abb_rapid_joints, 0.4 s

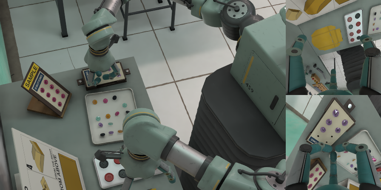R joints 70 68 -68 113 -135 118 94, 421 -378 47, 0 0 -100, 1 100 0, 10, tips 0 -12 132, 12 7 132, -11 7 133. L joints 116 17 -100 80 -102 112 -65, 524 59 241, 0 0 -100, 0 -100 0, 142, tips 0 82 147, 71 -41 147, -71 -41 147. Torso joints 280. Base. Camera 781 456 1331, -29 -46 -84, -88 48 4
T_ROB_R: MoveAbsJ [70.3,68.2,-68.3,113.3,-135.1,117.9,94.3], vmax, fine, tool0;
T_ROB_R: g_MoveTo 9.8;
T_ROB_R: Set_thumb [0.0,-12.1,132.3];
T_ROB_R: Set_index [11.9,6.8,132.5];
T_ROB_R: Set_middle [-11.1,6.6,132.6];
T_ROB_L: MoveAbsJ [116.0,16.6,-100.3,80.4,-102.0,112.3,-64.8], vmax, fine, tool0;
T_ROB_L: g_MoveTo 142.1;
T_ROB_L: Set_thumb [0.0,82.0,146.6];
T_ROB_L: Set_index [71.1,-41.0,146.5];
T_ROB_L: Set_middle [-71.1,-41.0,146.5];
Set_torso [280.0];
Set_base [0.0,0.0,0.0];

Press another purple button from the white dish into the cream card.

T_ROB_R: MoveAbsJ [77.1,51.8,-73.1,108.5,-137.8,122.0,85.7], vmax, fine, tool0;
T_ROB_R: g_MoveTo 0.0;
T_ROB_R: Set_thumb [0.0,-6.0,132.3];
T_ROB_R: Set_index [5.9,3.3,132.5];
T_ROB_R: Set_middle [-4.7,2.7,132.7];
T_ROB_L: MoveAbsJ [116.0,16.6,-100.2,80.5,-102.0,112.3,-64.7], vmax, fine, tool0;
Set_base [0.0,0.2,0.0];
